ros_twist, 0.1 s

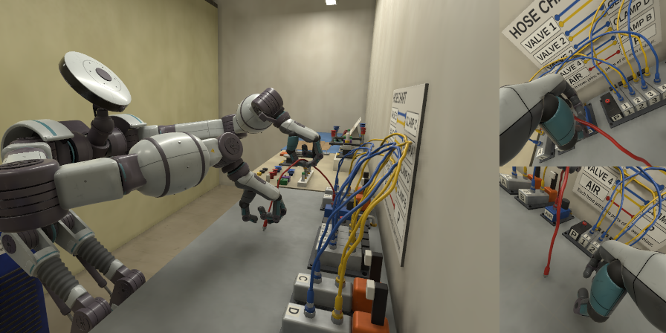R 797 -66 65, -5 6 -100, 97 24 -3, 13, tips 24 35 133, 26 82 135, 8 54 93. L 894 123 205, 13 2 -99, -99 -8 -13, 0, tips 24 -49 133, 29 -64 135, 9 -55 79. Base. Camera 1027 -892 433, -30 93 -22, 95 32 1

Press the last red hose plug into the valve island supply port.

right_twist: {linear: {x: -0.024, y: 0.089, z: -0.046}, angular: {x: 0.16, y: 0.13, z: -0.69}}
right_gripper: {position: 0.013}
right_thumb: {thumb_x: 0.000, thumb_y: 0.000, thumb_z: 0.000}
right_index: {index_x: 0.000, index_y: 0.000, index_z: 0.000}
right_middle: {middle_x: 0.000, middle_y: 0.000, middle_z: 0.000}
left_twist: {linear: {x: 0.000, y: 0.000, z: 0.000}, angular: {x: 0.00, y: 0.00, z: 0.00}}
left_gripper: {position: 0.000}
left_thumb: {thumb_x: 0.000, thumb_y: 0.000, thumb_z: 0.000}
left_index: {index_x: 0.000, index_y: 0.000, index_z: 0.000}
left_middle: {middle_x: 0.000, middle_y: 0.000, middle_z: 0.000}
cmd_vel: {linear: {x: 0.000, y: 0.000}, angular: {z: 0.00}}
